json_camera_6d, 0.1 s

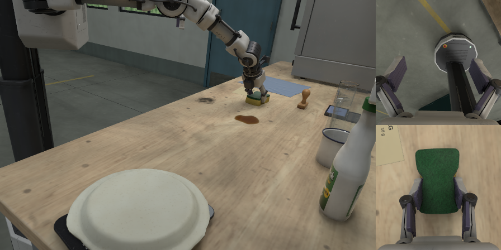R 279 -115 1066, 31 59 75, 76 32 -56, 47. L -41 -494 1344, -8 91 42, 17 42 -89, 96. Camera 346, 8 -91 -42
{"right": {"position": [0.279, -0.115, 1.066], "rotation": [0.569, -0.746, 0.348, 0.762, 0.319, -0.564], "gripper": 0.047}, "left": {"position": [-0.041, -0.494, 1.344], "rotation": [0.982, 0.000, 0.191, 0.173, 0.425, -0.889], "gripper": 0.096}}

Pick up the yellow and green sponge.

{"right": {"position": [0.279, -0.113, 1.067], "rotation": [0.569, -0.745, 0.349, 0.762, 0.319, -0.563], "gripper": 0.043}, "left": {"position": [-0.041, -0.494, 1.344], "rotation": [0.982, -0.001, 0.190, 0.173, 0.425, -0.889], "gripper": 0.096}}
